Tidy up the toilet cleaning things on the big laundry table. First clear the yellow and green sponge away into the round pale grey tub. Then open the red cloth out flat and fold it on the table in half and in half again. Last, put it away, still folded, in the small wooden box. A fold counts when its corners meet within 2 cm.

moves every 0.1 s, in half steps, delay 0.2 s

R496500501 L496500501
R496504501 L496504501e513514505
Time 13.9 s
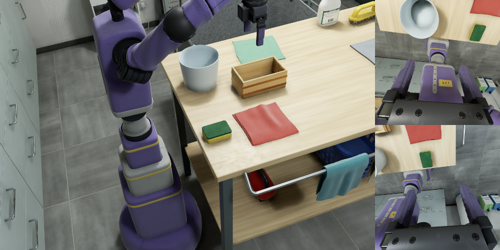C545 R535638470500600500531500405068e486614453 L502639544500600500531500405068e453608568

R495514503e507518506 L498514502e525538517
R495528503e509534504 L497528504e532558523
R498540502e508544500 L497542504e532570521
R496550501e507548495 L498552502e532574521
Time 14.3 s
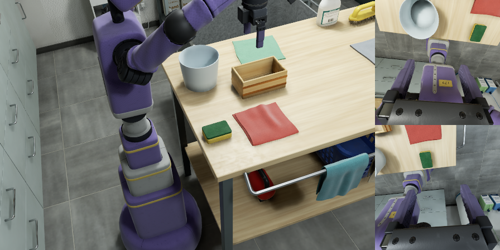C545 R535641470500600500531500405068e486616453 L502642544500600500531500405068e455611570

R496548501e507546497 L496548501e529570516
R496544501e508544502 L494544501e524564511
R494540501e507542504 L496542501e521560506
R494538501e507542506 L496538501e518554502
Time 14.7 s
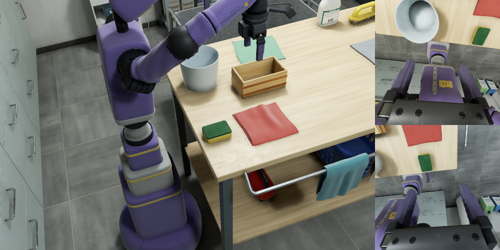C545 R535652470500600500531500405068e487626451 L502653544500600500531500405068e461626575

R496540501e509544504 L496538501e514550501
R496540501e509544504 L496540501e512548502
R495540503e509542504 L496540501e508544502
R495538503e507542504 L496540501e506542501
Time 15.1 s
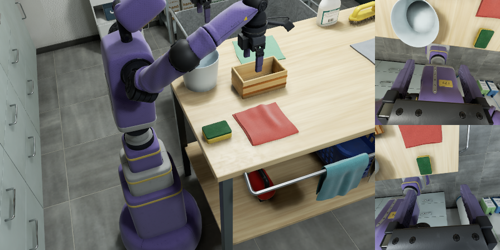C545 R535660470500600500531500405068e487635450 L502661544500600500531500405068e464638577

R494532501e507540506 L496534501e506540499
R494524501e508536510 L496524501e507536495
R494510501e506520509 Le505520495
hold
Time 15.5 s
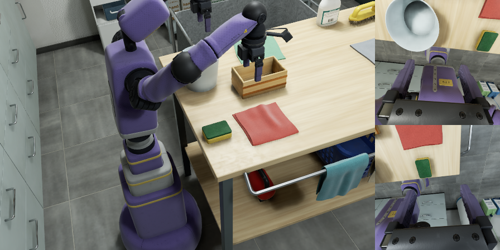C545 R535669470500600500531500405068e487644449 L502670544500600500531500405068e465647578

L494500501
hold
hold
R474534507 L487500542e482504527
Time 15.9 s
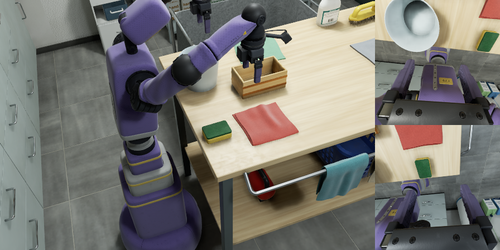C545 R534670470500600500531500405068e487646450 L502670544500600500531500405068e465649577

R450568514 L475500583e460504553
R439576516 L466500595e450504555
R439576516 L468500595e447504546
R442578514 L470500594e449502538
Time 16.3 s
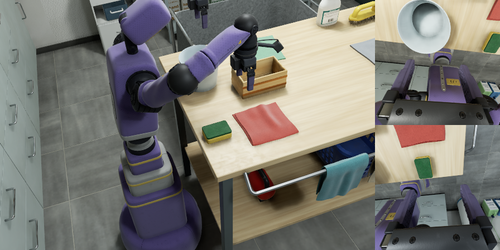C545 R528680472500600500531500405068e484648443 L499671556500600500531500405068e460650583

R442578513 L472500594e448500532
R442578513500498500500 L470498594e450500524
R442576514 L470498594e456500517
R442576514 L470500596e461500512
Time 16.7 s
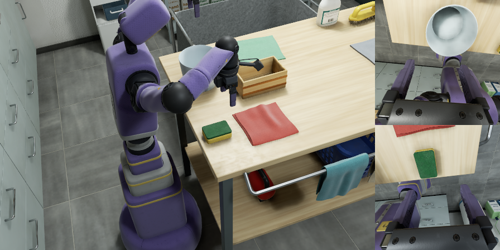C545 R516697475501600500531500405068e480656432 L493671576500600499531499405068e447650593

R442578513 L471500588e468498508
R442578513 L481498553e485498503
R447570511 L492498517e498500500
R466542505 Le505498497
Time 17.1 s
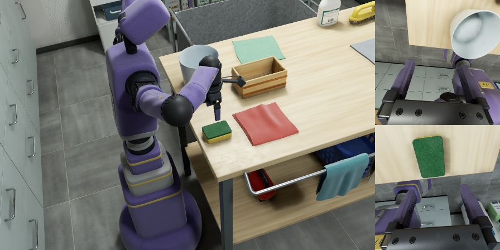C545 R505712477501600499532499405068e480663427 L487671594500600499531499405068e438650596

R487512501
hold
hold
hold
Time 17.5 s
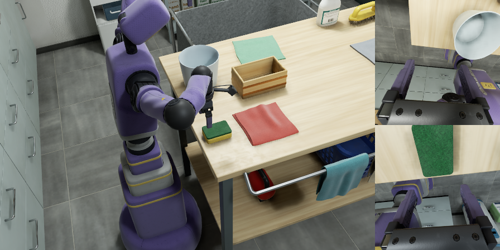C545 R498722479501600500532499405068e481665427 L487671596500600500531500405068e437650596

hold
R498500498 L496498499
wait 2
R522524504
R545548511
R540556512 L498500500
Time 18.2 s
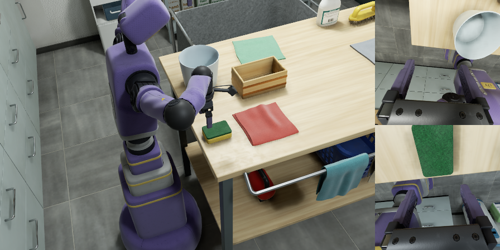C545 R498722479500600500532500405068e481665427 L486671596500600500531500405068e437650596

R525554507502500500500
R510548502
R500542500
R496540499
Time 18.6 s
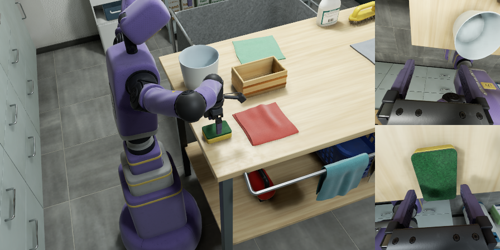C545 R507734482499600500531500405068e489664433 L487671597500600500531500405068e437650596

R498536500
R498526500
R498514498
R498506498
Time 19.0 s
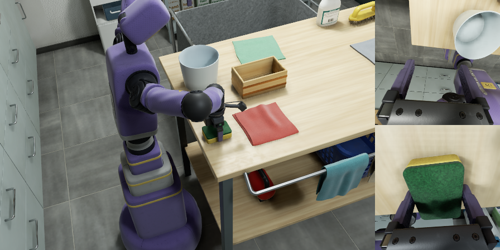C545 R507744482500600500532500405068e493667436 L486671596500600500531500405068e437650596

hold
hold
R498498498500500500497
R500496498
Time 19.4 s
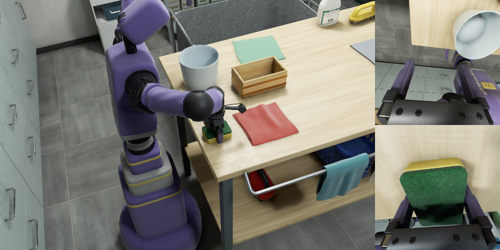C545 R507745482500600500532500405068e494667436 L486671597500600500531500405068e437650596

hold
R498496500500502500497
hold
R498498500500500500497
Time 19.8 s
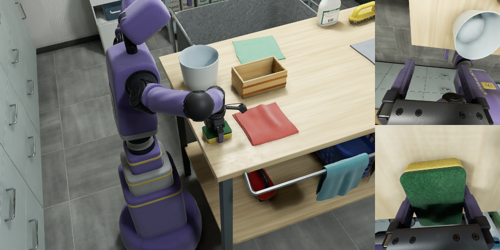C545 R507745482500600500531500405062e493667436 L486671596500600500531500405068e437650596

hold
R498500498500500500497
hold
R496498499500500500497
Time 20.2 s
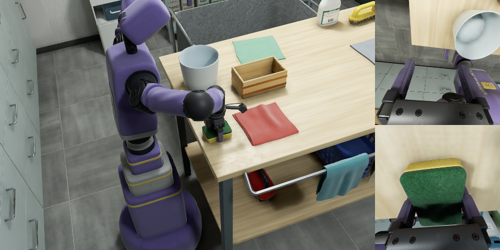C545 R507745482500600500531500405058e493667436 L486671596500600500531500405068e437650596

hold
R498498500500500500497
hold
R498500500500500500497
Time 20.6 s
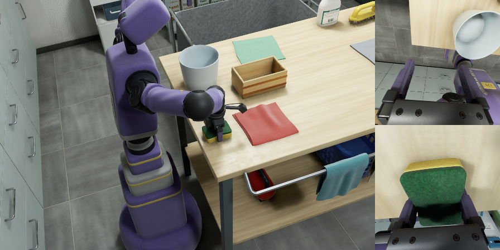C545 R507745482500600500531500405054e493667436 L486671596500600500531500405068e437650596

hold
R496498497500500498497
R496498497
R498500500500500500497
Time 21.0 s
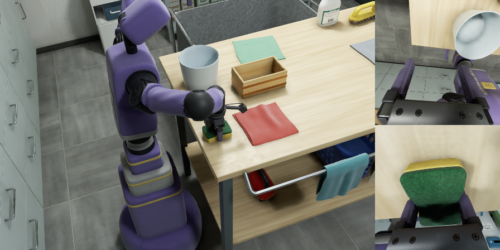C545 R507745482500600500531500405051e494667437 L486671596500600500531500405068e437650596

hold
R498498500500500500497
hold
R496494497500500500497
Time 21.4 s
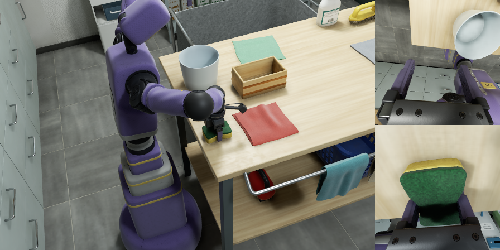C545 R507745482500600500531500405048e494667436 L486671596500600500531500405068e437650596

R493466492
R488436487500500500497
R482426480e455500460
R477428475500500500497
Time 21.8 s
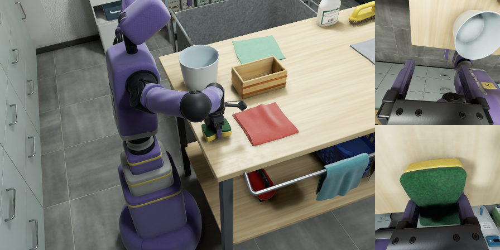C545 R507741481500600500531500405049e491666435 L486671596500600500531500405068e437650596

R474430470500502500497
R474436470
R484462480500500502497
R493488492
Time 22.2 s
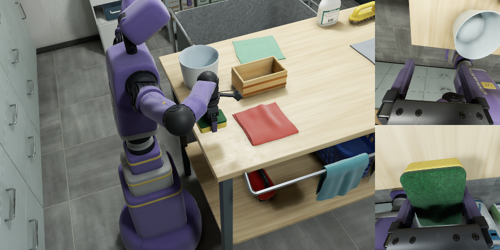C545 R502723475501600501530501405062e480669425 L486671596500600500531500405068e437650596

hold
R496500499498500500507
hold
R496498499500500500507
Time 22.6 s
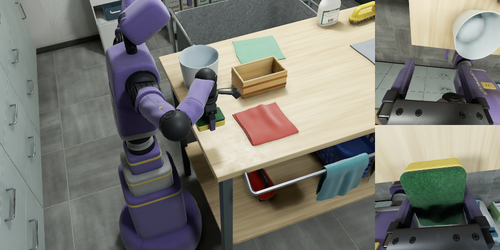C545 R501720474500600500530500405062e478671422 L486671596500600500531500405068e437650596

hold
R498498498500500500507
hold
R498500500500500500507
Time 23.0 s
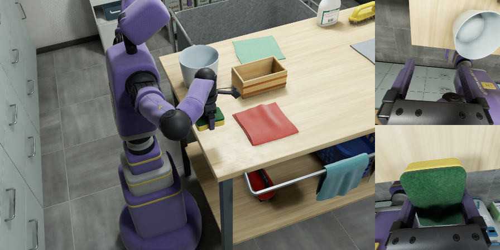C545 R500720474500600500530500405059e478671423 L486671596500600500531500405068e437650596

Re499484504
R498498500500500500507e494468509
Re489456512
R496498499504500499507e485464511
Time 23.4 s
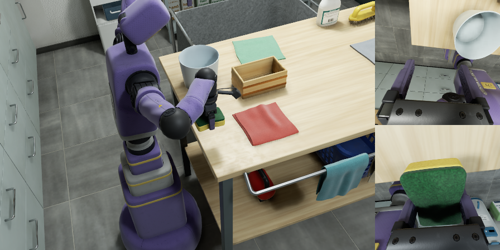C545 R501721474499600500530500405054e478670423 L486671596500600500531500405068e437650596

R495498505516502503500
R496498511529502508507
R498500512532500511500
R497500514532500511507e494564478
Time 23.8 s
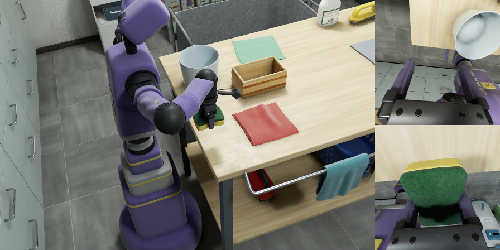C545 R500720475497600508530509405051e474665423 L486671597500600500531500405068e437650596

R493498515532498511500
R493498515532498511507
R493498513532500511500
R494494517529500510507
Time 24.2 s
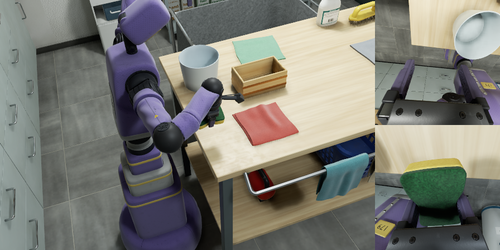C545 R500720478490595531529532410049e472678418 L486671596500600500531500405068e437650596

R495490534513494505500
R495488546498490502507e578628518
R497484554490492498500e608654559
R500478567483490494507e626608602
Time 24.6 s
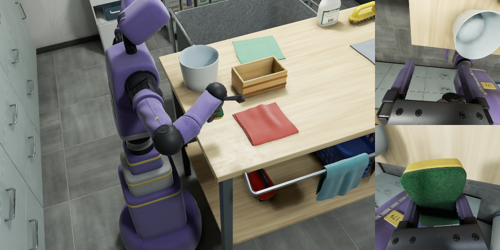C545 R499719485482587546528550418045e472680418 L486671596500600500531500405068e437650596

R497474581477484495500e625536624
R496468589473480494507e607476624
R495466591473482492500e581442619
R496468589475482493507e556428614
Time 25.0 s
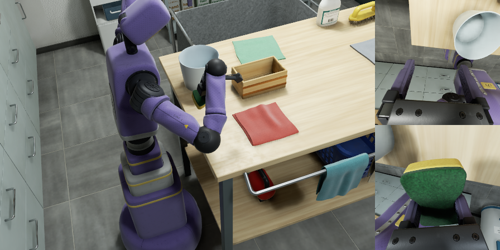C545 R500714501480593531538536415043e497702437 L487671596500600500531500405068e437650596

R496468587475482495500e535422616
R496468587475482495507e515418615 Le507498497
R496472589477482495500e495414613
R493478593478484497500e476422614
